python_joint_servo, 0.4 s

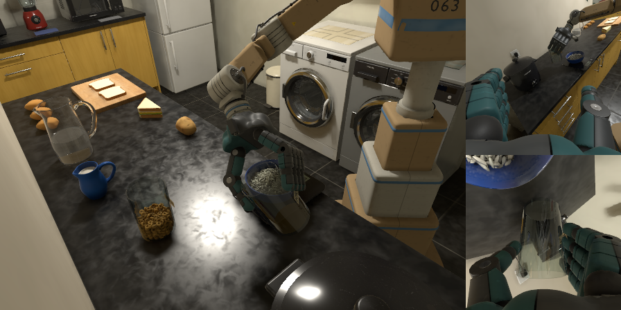R joints 15 56 68 -83 54 73, 637 -531 1079, 72 39 -58, -6 86 51, 84, tips 0 -60 180, 43 50 184, 14 50 184, -14 50 184, -43 50 184. L joints 44 15 69 84 -81 8, 663 6 1215, 15 -94 -30, -95 -5 -30, 156, tips 0 97 180, 43 -93 183, 14 -93 183, -14 -93 183, -43 -93 183. Torso joints 680. Camera 1139 -523 1538, -80 -13 -59, -11 99 -7
right.servo_j([0.261, 0.984, 1.195, -1.447, 0.940, 1.269])
right.gripper.move(0.084)
right.move_thumb(0.000, -0.060, 0.180)
right.move_index(0.043, 0.050, 0.184)
right.move_middle(0.014, 0.050, 0.184)
right.move_ring(-0.014, 0.050, 0.184)
right.move_little(-0.043, 0.050, 0.184)
left.servo_j([0.772, 0.261, 1.208, 1.472, -1.419, 0.133])
left.gripper.move(0.156)
left.move_thumb(0.000, 0.097, 0.180)
left.move_index(0.043, -0.093, 0.183)
left.move_middle(0.014, -0.093, 0.183)
left.move_ring(-0.014, -0.093, 0.183)
left.move_little(-0.043, -0.093, 0.183)
torso.move(0.680)

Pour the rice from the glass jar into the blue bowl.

right.servo_j([0.469, 0.877, 0.935, -1.711, 0.957, 0.849])
right.gripper.move(0.069)
right.move_thumb(0.000, -0.029, 0.176)
right.move_index(0.043, 0.037, 0.182)
right.move_middle(0.014, 0.037, 0.182)
right.move_ring(-0.014, 0.036, 0.182)
right.move_little(-0.043, 0.037, 0.182)
left.servo_j([0.771, 0.261, 1.210, 1.474, -1.421, 0.133])
